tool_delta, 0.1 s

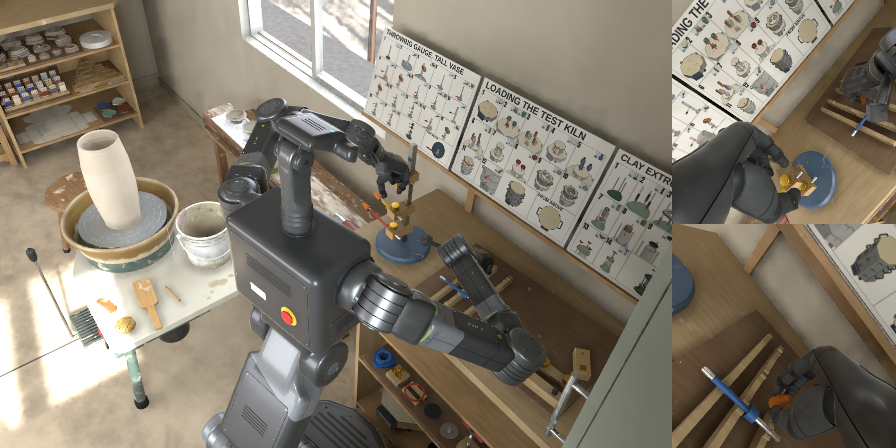R 377 1213 1113, 13 99 -3, 65 -6 76, 8, tips 15 34 124, 24 57 126, 6 57 125, -10 42 57, -22 41 52. L 151 997 1230, -2 100 4, -93 0 -37, 15, tips 15 -26 124, 15 -69 125, 6 -43 74, -10 -40 66, -21 -39 59. Base. Camera 1315, 0 67 74, 100 0 0

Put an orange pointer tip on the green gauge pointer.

R553483497499501495492t501507498i499496498m500497499r500499500l500500500 L500500500500500500501t500500500i500500500m500500500r500500500l501500500 B500500500
